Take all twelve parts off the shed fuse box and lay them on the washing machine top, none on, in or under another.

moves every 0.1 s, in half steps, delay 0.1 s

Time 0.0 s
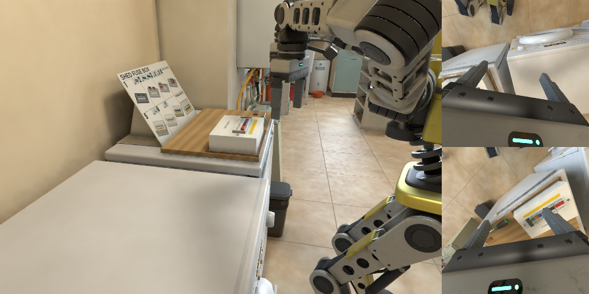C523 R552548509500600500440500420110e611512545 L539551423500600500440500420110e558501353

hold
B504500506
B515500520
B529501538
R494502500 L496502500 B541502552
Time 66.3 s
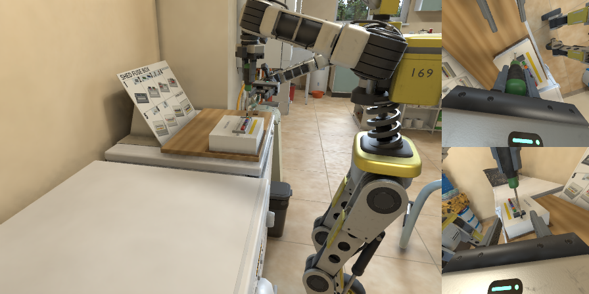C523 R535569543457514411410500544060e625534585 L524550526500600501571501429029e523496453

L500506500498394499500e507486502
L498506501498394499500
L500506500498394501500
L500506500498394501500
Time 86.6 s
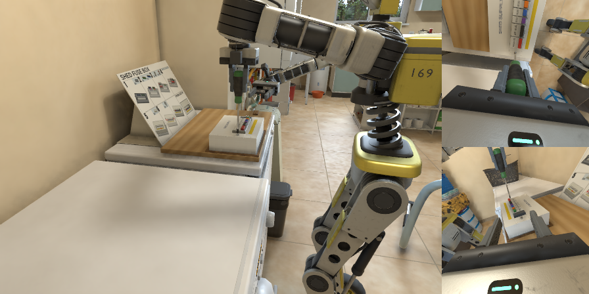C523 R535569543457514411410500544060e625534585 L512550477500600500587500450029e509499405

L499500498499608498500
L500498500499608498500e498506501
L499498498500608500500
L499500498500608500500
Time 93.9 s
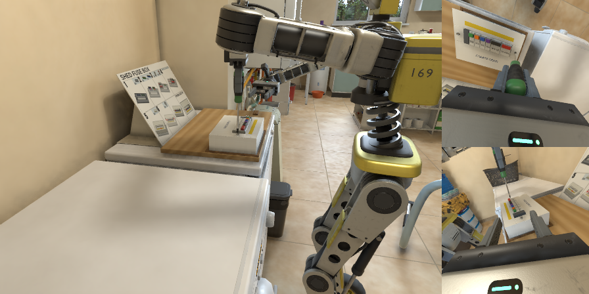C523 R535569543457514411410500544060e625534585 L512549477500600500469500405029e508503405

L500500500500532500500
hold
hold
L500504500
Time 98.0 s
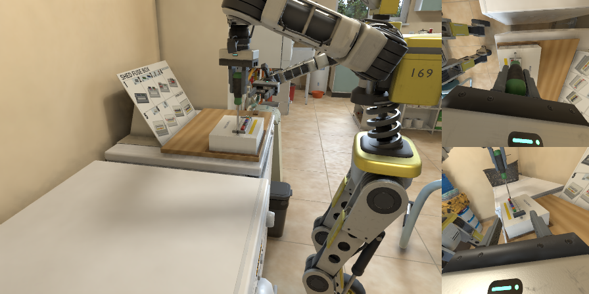C523 R535569543457514411410500544060e625534585 L512550477500600500413500549029e512488405

L500492500500520500500e502494501
L498496501500542500500e500498500
L498500501500570500500
L500500500500594500500
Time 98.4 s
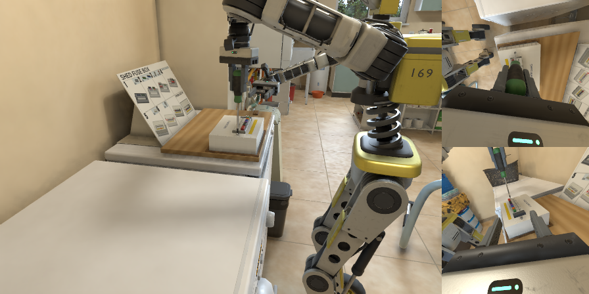C523 R535569543457514411410500544060e625533585 L512549477500600500421500561029e512488405

L501500502500606500500
L501500502500608500500
L501500502500606500500
L501500502500606500500
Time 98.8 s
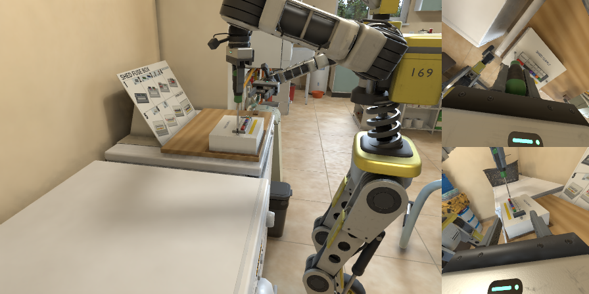C523 R535569543457514411410500544060e625533585 L512549477500600500483500598029e511492405

L500500500500608500500
L500500500500608500500e498508501
L502500501500608500500
L502498501500608500500
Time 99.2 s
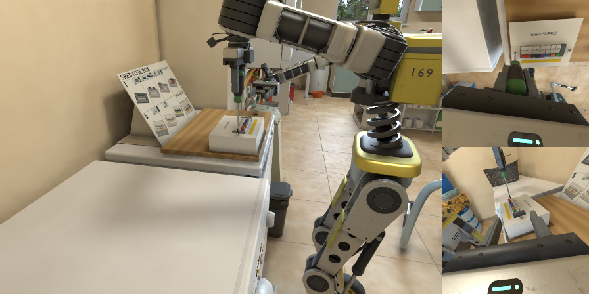C523 R535569543457514411410500544060e625534585 L512549477500600500565500576029e510495405

L502500499500608500500
L500500500500608500500
L500500500500608500500
L500500500500606500500
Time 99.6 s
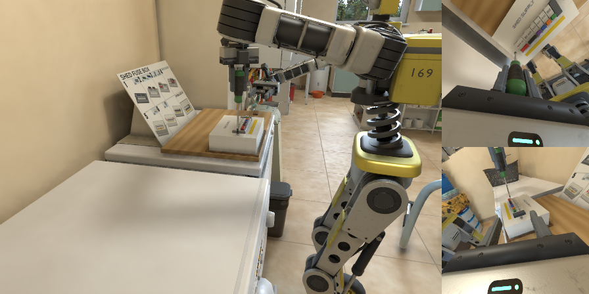C523 R535569543457514411410500544060e625534585 L512549477500600500600500507029e509499405

L501500498500606500500e498508501
L501500498500608500500
L502500499500608500500
L502500499499608498500
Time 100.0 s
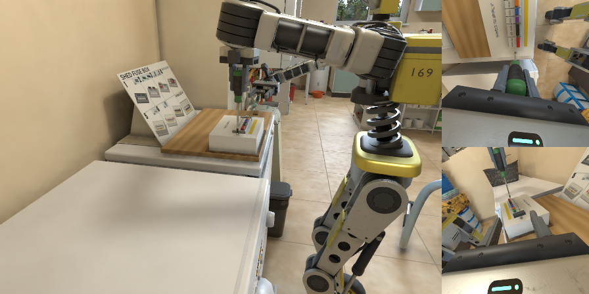C523 R535569543457514411410500544060e625533585 L512549477500600500581500442029e508500405

L500498500500608500500
L499500498500608500500
L499500498498608501500e499504498
L499500498498604501500
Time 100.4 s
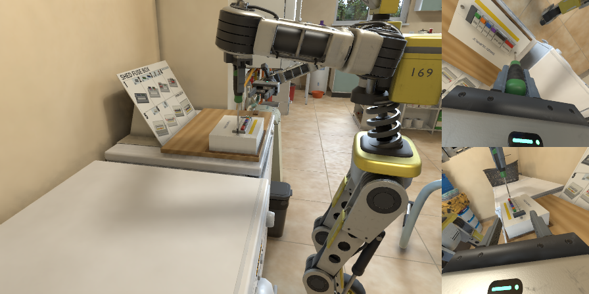C523 R535569543457514411410500544060e625534585 L512549477500600500506500400029e508504405

L500500500500584500500
L500500500500558500500
L498500501500530500500
hold
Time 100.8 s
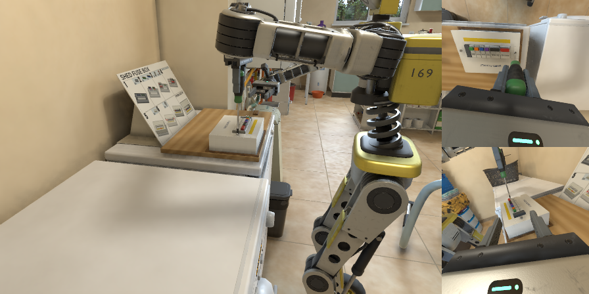C523 R535569543457514411410500544060e625534585 L512549477500600500453500412029e508505405

L500498500500502500500
hold
hold
L500504500
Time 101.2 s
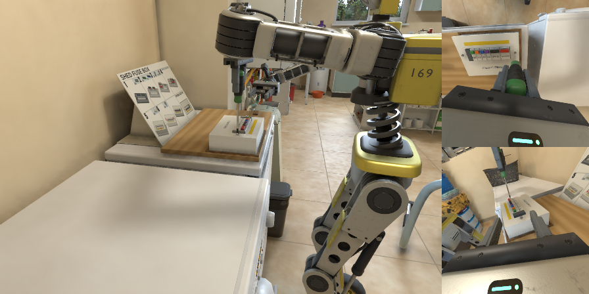C523 R535569543457514411410500544060e625534585 L512549477500600500451500413029e508505405

L501510502
L500510500
L502508499500496500500
L502504499500480500500
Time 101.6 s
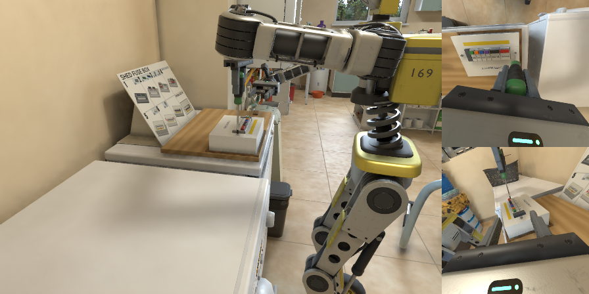C523 R535569543457514411410500544060e625534585 L512551477500600500451500413029e508505405

L500504500500460500500
L500504500500430500500
L501504502500404500500e502488499
L501504502500394500500
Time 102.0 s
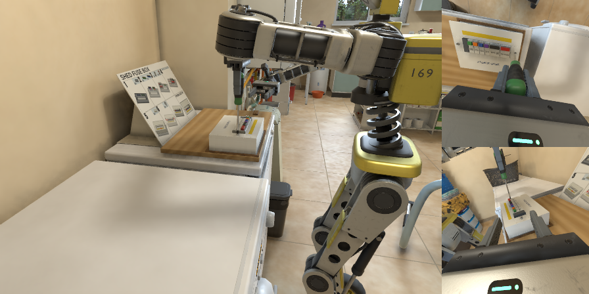C523 R535569543457514411410500544060e625534585 L512551477500600500488500401029e508504405

L501504502500392500500
L501504502500392500500
L501504502502390499500
L501504502502390499500
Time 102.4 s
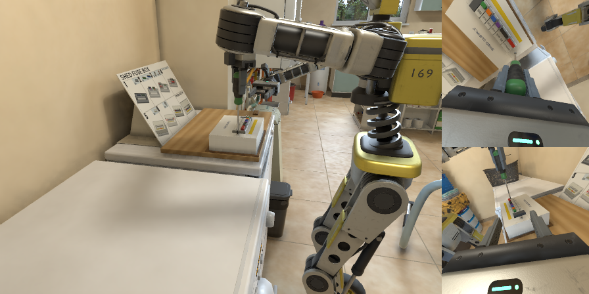C523 R535569543457514411410500544060e625534585 L512551477499600499562500421029e508502406

L501504502502392499500e503486495
L501504502500392500500
L498504501500392500500
L498502501501390498500
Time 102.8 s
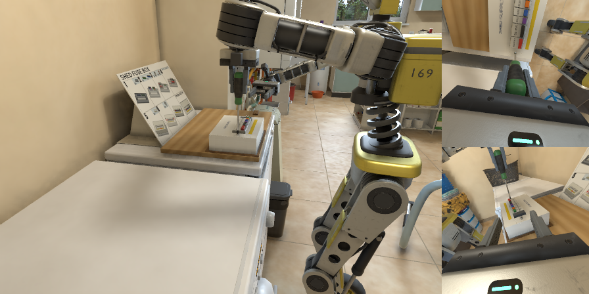C523 R535569543457514411410500544060e625534585 L512551477499600500598501479029e509500406

L498502501502390499500
L500502500500392500500
L500502500500392500500e504484499
L500502500500392500500
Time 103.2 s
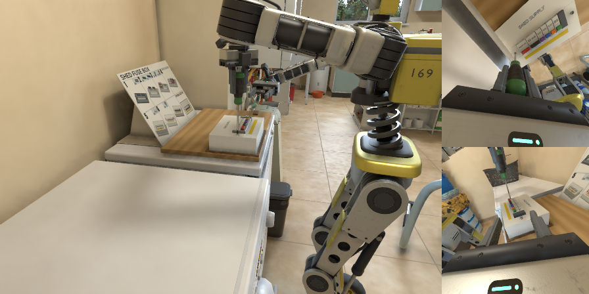C523 R535569543457514411410500544060e625534585 L512551477500600500578501563029e509497405

L500502500500392500500
L500502500500392500500
L499502498502392499500
L499502498502392499500e505484496
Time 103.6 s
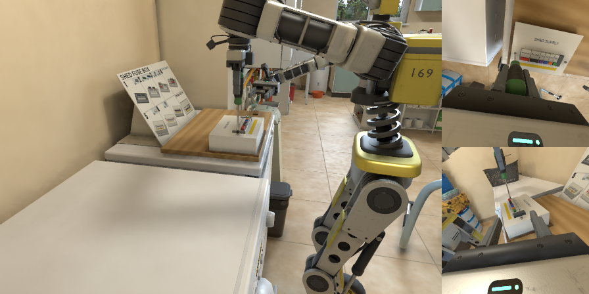C523 R535569543457514411410500544060e625534585 L512551477499600499519501598029e510495405

L500502500500392500500
L500502500500392500500
L500502500500396500500
L500502500502418499500
